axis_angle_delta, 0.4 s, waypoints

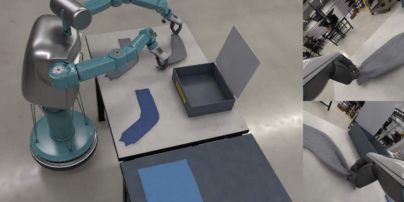R 651 57 14, 2 -2 -100, 78 -62 3, 2, tips 17 39 122, 23 56 125, 4 57 125. L 760 355 40, 0 0 -100, -99 -15 0, 0, tips 16 -46 122, 23 -55 126, 4 -53 124. Base. Camera 419 -1426 1379, 9 66 -75, 100 -6 6

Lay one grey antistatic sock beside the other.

right position: 0.0 0.2 1.2; rotation: 0.47 0.62 0.63 0.9; gripper: 0.0; thumb: 0.2 2.6 -1.2; index: -0.3 -1.8 -0.8; middle: 0.1 -1.0 -0.4
left position: 0.0 0.0 0.6; rotation: 0.16 -0.67 -0.72 0.5; thumb: 0.3 -2.2 -1.1; index: -0.4 2.1 -1.0; middle: 0.0 0.8 -0.4
base: 0.0 -0.1 0.0
